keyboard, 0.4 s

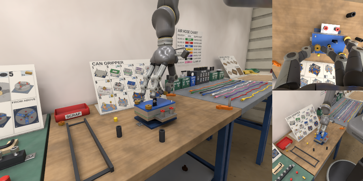R 116 115 517, -3 100 -2, -82 -3 -57, 18, tips 0 -22 176, 30 95 176, 0 19 178, -30 95 177. Base. Camera 241, -1 22 98, 100 6 0

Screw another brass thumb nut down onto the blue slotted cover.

> a14 f12 w36 e6 x15
